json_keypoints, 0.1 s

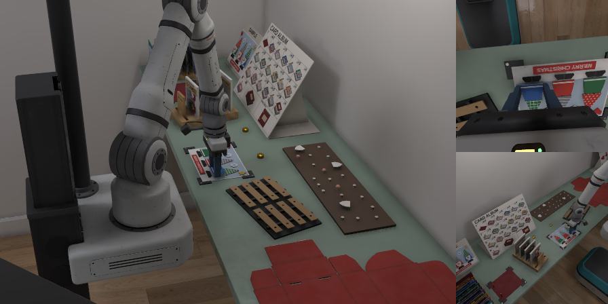R 329 308 20, 0 1 -100, 1 100 1, 45. Base. Camera -108 -1360 1035, 24 84 -48, 96 -28 0
{"arm": {"points": [328.9, 307.2, 140.0, 329.0, 275.5, 19.8, 329.7, 340.6, 20.3]}, "base": [0.0, 0.0, 0.000]}

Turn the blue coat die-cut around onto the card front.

{"arm": {"points": [329.2, 307.0, 135.4, 329.4, 276.4, 15.2, 330.1, 339.4, 15.7]}}
